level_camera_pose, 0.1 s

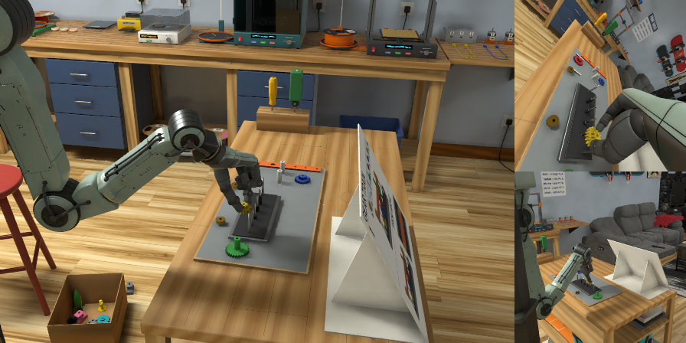R -27 638 1053, 26 95 -14, 57 -4 82, 8, tips 19 36 149, 21 73 150, 8 53 80, -13 50 72. Base. Camera 740, 1 47 88, 100 -1 0
R493660513526595486557496582008t500500500i500500500m500500500r500500500 B500500500

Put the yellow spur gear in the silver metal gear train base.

R494659514525595483566496575000t501505499i501496499r500499501
